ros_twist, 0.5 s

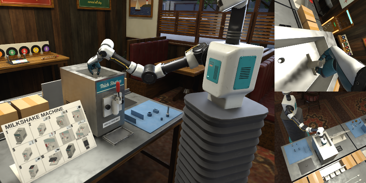R 569 -561 371, -14 -24 -96, 88 -48 0, 12, tips 15 27 124, 16 64 125, 6 45 62, -10 43 56, -22 41 51. Base. Camera 714 765 759, -30 -88 -36, -95 31 3

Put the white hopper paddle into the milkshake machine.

twist: {linear: {x: 0.000, y: 0.000, z: 0.000}, angular: {x: 0.00, y: 0.00, z: 0.00}}
gripper: {position: 0.029}
thumb: {thumb_x: -0.002, thumb_y: -0.066, thumb_z: 0.014}
index: {index_x: -0.007, index_y: 0.066, index_z: 0.016}
middle: {middle_x: 0.000, middle_y: -0.001, middle_z: 0.009}
ring: {ring_x: 0.001, ring_y: -0.006, ring_z: 0.006}
little: {little_x: 0.000, little_y: -0.002, little_z: 0.004}
cmd_vel: {linear: {x: 0.000, y: 0.000}, angular: {z: 0.000}}
